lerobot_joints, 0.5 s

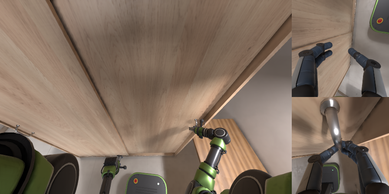R joints 33 -4 104 51 -96 52, 505 -345 1049, 56 0 -83, 0 -100 0, 0, tips 0 -11 145, 12 2 146, -12 8 146. L joints 12 -31 93 -2 -72 -11, 253 246 822, 50 0 -87, -87 0 -50, 40, tips 0 29 146, 12 -28 147, -12 -28 147. Torso joints 844. Base. Head 6 49. Camera 110 9 1847, 66 7 -75, 10 -99 0
{"right_j1.pos": 33.1, "right_j2.pos": -3.5, "right_j3.pos": 104.1, "right_j4.pos": 51.0, "right_j5.pos": -96.5, "right_j6.pos": 52.3, "right_grip.pos": 0, "right_thumb_x.pos": 0.0, "right_thumb_y.pos": -11.0, "right_thumb_z.pos": 145.1, "right_index_x.pos": 11.5, "right_index_y.pos": 2.3, "right_index_z.pos": 145.5, "right_middle_x.pos": -11.5, "right_middle_y.pos": 8.5, "right_middle_z.pos": 145.9, "left_j1.pos": 11.6, "left_j2.pos": -30.9, "left_j3.pos": 93.0, "left_j4.pos": -2.0, "left_j5.pos": -71.9, "left_j6.pos": -11.0, "left_grip.pos": 31, "left_thumb_x.pos": 0.0, "left_thumb_y.pos": 28.7, "left_thumb_z.pos": 145.7, "left_index_x.pos": 11.5, "left_index_y.pos": -28.3, "left_index_z.pos": 146.8, "left_middle_x.pos": -11.5, "left_middle_y.pos": -28.0, "left_middle_z.pos": 147.1, "t1.pos": 843.6, "forward.pos": 0.0, "left.pos": 0.0, "turn_left.pos": 0.0, "pan.pos": 5.8, "tilt.pos": 48.8}

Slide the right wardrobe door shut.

{"right_j1.pos": 33.1, "right_j2.pos": -4.0, "right_j3.pos": 104.4, "right_j4.pos": 51.2, "right_j5.pos": -95.9, "right_j6.pos": 52.1, "right_grip.pos": 18, "right_thumb_x.pos": 0.0, "right_thumb_y.pos": -24.6, "right_thumb_z.pos": 144.4, "right_index_x.pos": 11.5, "right_index_y.pos": 19.6, "right_index_z.pos": 145.0, "right_middle_x.pos": -11.5, "right_middle_y.pos": 21.5, "right_middle_z.pos": 146.0, "left_j1.pos": 11.6, "left_j2.pos": -30.9, "left_j3.pos": 93.0, "left_j4.pos": -2.0, "left_j5.pos": -71.9, "left_j6.pos": -11.0, "left_grip.pos": 31, "left_thumb_x.pos": 0.0, "left_thumb_y.pos": 28.8, "left_thumb_z.pos": 145.8, "left_index_x.pos": 11.5, "left_index_y.pos": -27.6, "left_index_z.pos": 147.2, "left_middle_x.pos": -11.5, "left_middle_y.pos": -27.9, "left_middle_z.pos": 147.1, "t1.pos": 843.6, "forward.pos": 0.0, "left.pos": 0.0, "turn_left.pos": 0.0, "pan.pos": 5.7, "tilt.pos": 48.8}
